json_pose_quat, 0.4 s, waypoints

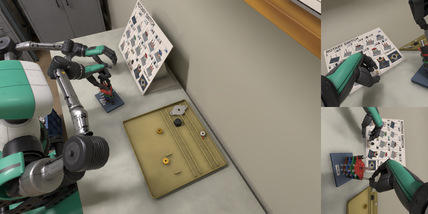R 497 31 146, 41 -41 -82, 71 71 0, 2, tips 16 35 124, 16 59 125, 7 44 66, -10 42 59, -22 41 53. L 569 224 78, 50 -43 -75, -75 22 -63, 20, tips 15 -30 124, 21 -64 125, 4 -65 125, -12 -65 122, -27 -67 109. Base. Camera 432 -577 806, 27 51 -82, 89 -45 2
{"right": {"position": [0.497, 0.031, 0.146], "rotation": [0.278, 0.366, 0.881, -0.115], "gripper": 0.002, "thumb": [0.016, 0.035, 0.124], "index": [0.016, 0.059, 0.125], "middle": [0.007, 0.044, 0.066], "ring": [-0.010, 0.042, 0.059], "little": [-0.022, 0.041, 0.053]}, "left": {"position": [0.569, 0.224, 0.078], "rotation": [0.094, -0.524, 0.775, -0.342], "gripper": 0.020, "thumb": [0.015, -0.030, 0.124], "index": [0.021, -0.064, 0.125], "middle": [0.004, -0.065, 0.125], "ring": [-0.012, -0.065, 0.122], "little": [-0.027, -0.067, 0.109]}, "base": [0.000, 0.000, 0.000]}

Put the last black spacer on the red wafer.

{"right": {"position": [0.495, 0.031, 0.144], "rotation": [0.278, 0.365, 0.881, -0.115], "gripper": 0.000, "thumb": [0.016, 0.041, 0.123], "index": [0.017, 0.053, 0.124], "little": [-0.021, 0.041, 0.053]}, "left": {"thumb": [0.015, -0.029, 0.124], "middle": [0.004, -0.064, 0.125]}}
